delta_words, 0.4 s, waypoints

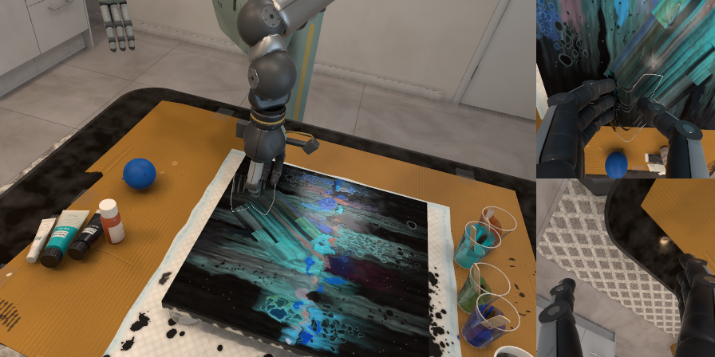R -359 444 1031, 0 100 0, 48 0 -88, 126, tips 0 -75 145, 23 74 147, 0 74 147, -23 74 147. L 38 521 570, 0 100 0, -31 0 -95, 29, tips 0 24 144, 23 -22 146, 0 -22 147, -23 -22 146. Camera 641, 7 66 75, 99 -10 0

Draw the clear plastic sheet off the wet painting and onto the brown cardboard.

R away 1 tipaway 0 L left 57 up 1 away 79 tipaway 0 close 1t500499500i500500501m500501500r500500501
